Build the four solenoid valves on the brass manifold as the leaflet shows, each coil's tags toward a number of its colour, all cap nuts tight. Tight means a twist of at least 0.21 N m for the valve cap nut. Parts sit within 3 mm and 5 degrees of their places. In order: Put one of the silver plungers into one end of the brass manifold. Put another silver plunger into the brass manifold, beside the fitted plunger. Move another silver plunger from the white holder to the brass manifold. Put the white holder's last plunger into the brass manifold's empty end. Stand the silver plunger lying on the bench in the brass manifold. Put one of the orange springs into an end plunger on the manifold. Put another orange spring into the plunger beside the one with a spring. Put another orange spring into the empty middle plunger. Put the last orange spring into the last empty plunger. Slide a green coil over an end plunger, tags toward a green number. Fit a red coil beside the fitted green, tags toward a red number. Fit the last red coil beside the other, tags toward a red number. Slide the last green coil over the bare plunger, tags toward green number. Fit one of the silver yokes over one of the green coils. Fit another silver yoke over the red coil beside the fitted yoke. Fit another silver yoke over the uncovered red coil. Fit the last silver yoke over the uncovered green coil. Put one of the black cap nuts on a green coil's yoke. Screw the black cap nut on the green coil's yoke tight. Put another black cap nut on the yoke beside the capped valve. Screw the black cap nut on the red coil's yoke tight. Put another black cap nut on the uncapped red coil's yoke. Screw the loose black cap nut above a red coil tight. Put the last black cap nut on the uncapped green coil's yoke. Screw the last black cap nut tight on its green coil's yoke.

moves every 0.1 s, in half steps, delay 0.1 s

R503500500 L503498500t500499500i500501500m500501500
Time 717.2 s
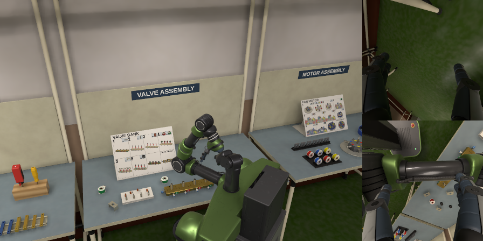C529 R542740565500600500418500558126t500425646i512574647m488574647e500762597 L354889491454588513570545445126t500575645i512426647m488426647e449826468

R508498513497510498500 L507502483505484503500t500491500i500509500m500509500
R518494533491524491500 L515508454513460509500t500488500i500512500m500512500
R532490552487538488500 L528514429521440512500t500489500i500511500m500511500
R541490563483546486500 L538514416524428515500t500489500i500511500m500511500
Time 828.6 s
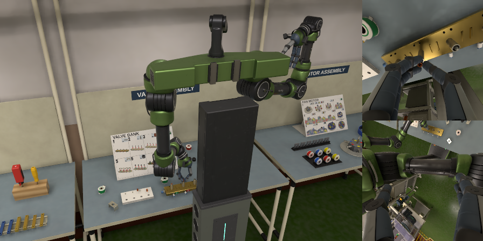C529 R630614611458585467562553558126t500425646i512574647m488574647e653661630 L502805612496598482598500480000t500508646i512492647m488491646e477728542

L498504496
L500502497
L500502500504502498500
L500500500510502497500
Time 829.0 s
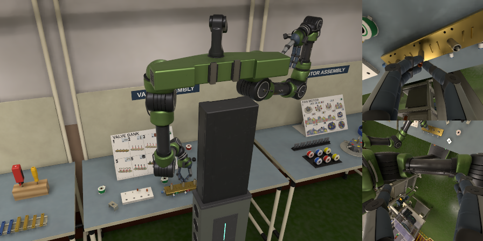C529 R630614611458585467562553558126t500425646i512574647m488574647e653661630 L502806612497598483598500479000t500508646i512492647m488491646e477728542

L498500496517500497500
L499500492522500496500
L498502489523500495500
L497504490521500495500
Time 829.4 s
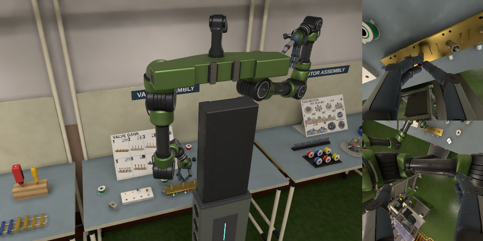C529 R630614611458585467562553558126t500425646i512574647m488574647e653661630 L502806612498600492598500479000t500508646i512492647m488491646e477728538

L497504493514500498500
hold
hold
hold
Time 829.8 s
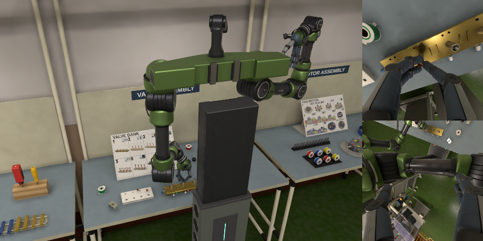C529 R630614611458585467562553558126t500425646i512574647m488574647e653661630 L502806611500600500598500479000t500508646i512493647m488491646e476728532

hold
L500500497
hold
hold
hold
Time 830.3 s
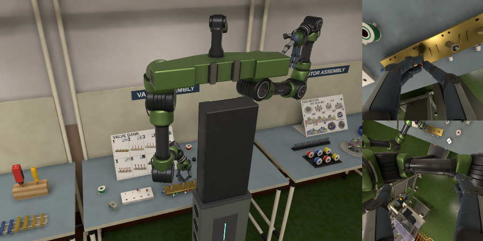C529 R630614611458585467562553558126t500425646i512574647m488574647e653661630 L502806611500600500598500479000t500508646i512493647m488491646e476728532

hold
hold
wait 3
Lt500500499i500500499
Lt500503500i500497500m500497500
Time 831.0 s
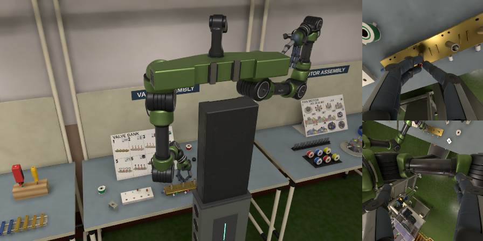C529 R630614611458585467562553558126t500425646i512574647m488574647e653661630 L502806611500600500598500479000t500508646i512493647m488491646e476728532

Lt500507500i500494500m500495500
L498498499t500507500i500493500m500494500
Li500493500
hold
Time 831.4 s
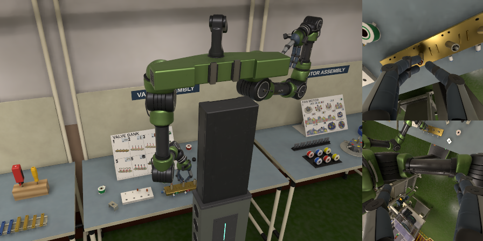C529 R630614611458585467562553558126t500425646i512574647m488574647e653661630 L502806611500600500598500479010t500514646i512487646m488487646e476728532

Li500498500
hold
Li500501500
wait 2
L500490497t500501500i500499500m500499500
L495482497500498500500
L471476492501492498500
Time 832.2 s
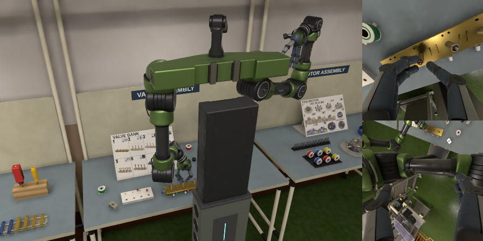C529 R630614611458585467562553558126t500425646i512574647m488574647e653661630 L502806611500600500598500479014t500516646i512485646m488485646e476728532

L442476488501482498500
L407482483500468500500
L380492478500456500500
L364498477499446502500
